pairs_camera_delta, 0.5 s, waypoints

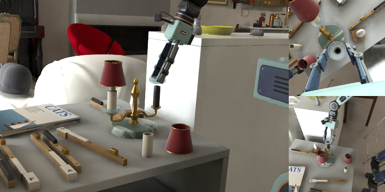R 48 -71 1155, -41 90 13, -20 -23 95, 57. Camera 384, 5 -97 -23

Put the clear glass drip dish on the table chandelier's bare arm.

position x=+0 y=+26 z=+7 grip=-4
